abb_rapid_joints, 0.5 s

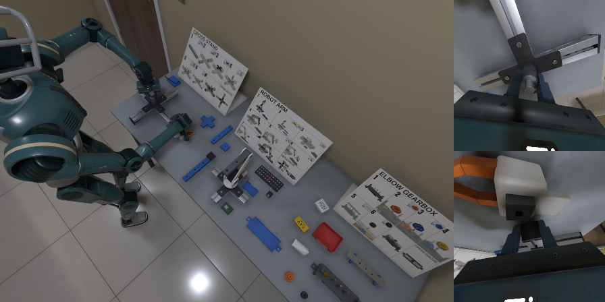R joints 39 -8 -29 51 -133 86 94, 481 68 23, -21 54 -82, -93 -37 -1, 38. L joints 70 52 -93 107 -107 77 -43, 415 226 85, -1 0 -100, -98 18 1, 29. Torso joints 467. Base. Camera 438 -701 1158, 20 41 -89, 93 -35 5
T_ROB_R: MoveAbsJ [39.0,-7.8,-28.8,51.3,-132.6,86.0,93.8], vmax, fine, tool0;
T_ROB_R: g_MoveTo 37.6;
T_ROB_L: MoveAbsJ [70.0,51.7,-92.7,106.9,-107.4,76.6,-42.6], vmax, fine, tool0;
T_ROB_L: g_MoveTo 28.8;
Set_torso [467.0];
Set_base [0.0,0.0,0.0];

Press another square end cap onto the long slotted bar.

T_ROB_R: MoveAbsJ [38.4,-9.7,-29.5,51.5,-133.7,85.1,95.3], vmax, fine, tool0;
T_ROB_R: g_MoveTo 27.6;
T_ROB_L: MoveAbsJ [70.1,51.7,-92.6,107.0,-107.4,76.6,-42.6], vmax, fine, tool0;
T_ROB_L: g_MoveTo 15.9;
Set_base [0.1,-0.1,0.0];
